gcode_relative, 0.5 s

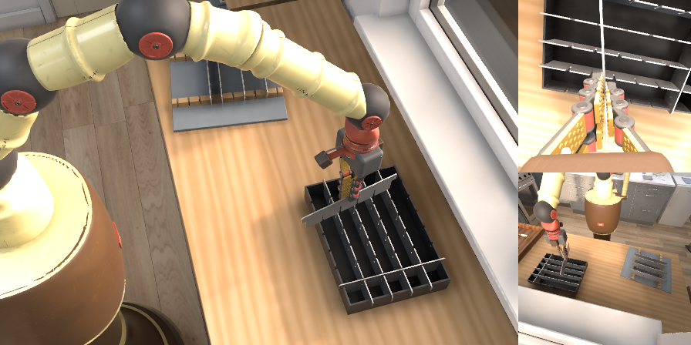R 700 -162 161, -1 1 -100, 11 -99 -1, 1. Base. Camera 274 -799 1284, 19 55 -81, 93 -37 -3

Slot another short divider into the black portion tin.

G91 G1 X32.2 Y-99.6 Z-24.6 A0.2 B0.3 C-11.3 S0.0
